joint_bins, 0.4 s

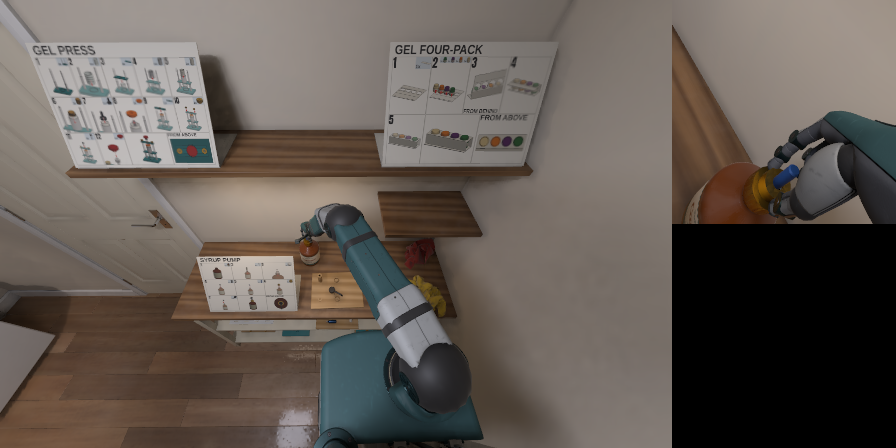R joints -25 79 68 -3 3, 671 299 995, -2 3 -100, 93 37 -1, 9, tips 4 29 125, 26 63 126, 7 44 70. Torso joints 966. Base. Camera 16 171 1912, 63 -1 -78, -2 -100 0

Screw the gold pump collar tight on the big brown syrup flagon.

128 128 128 128 128 0 131 129 126 126 129 128 128 128 128 128 128 128 128
